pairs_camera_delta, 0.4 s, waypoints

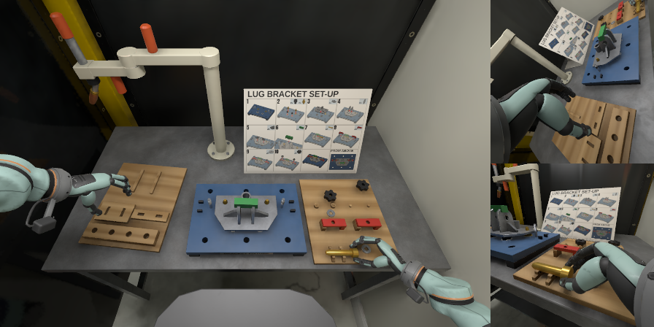R 312 252 638, -73 30 61, 1 -90 45, 19, tips 13 23 104, 20 55 106, 5 54 105. L -316 90 539, 0 63 78, -64 60 -48, 60, tips 13 -3 104, 20 -75 105, 5 -75 105. Base. Head 0 50. Camera 690, 0 -62 -78

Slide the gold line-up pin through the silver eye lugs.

R: position x=+0 y=-11 z=-15 rotation rx=-0.2 ry=+0.5 rz=-0.7 grip=-15 thumb thumb_x=+2 thumb_y=+18 thumb_z=-5 index index_x=-1 index_y=-10 index_z=-3 middle middle_x=+0 middle_y=-9 middle_z=-3 | L: position x=+0 y=+0 z=-1 rotation rx=+0.1 ry=+0.3 rz=+0.1 grip=+1 thumb thumb_x=+0 thumb_y=+0 thumb_z=+0 index index_x=+0 index_y=+0 index_z=+0 middle middle_x=+0 middle_y=+0 middle_z=+0 | base forward=+0 left=+0 turn_left=+0.0
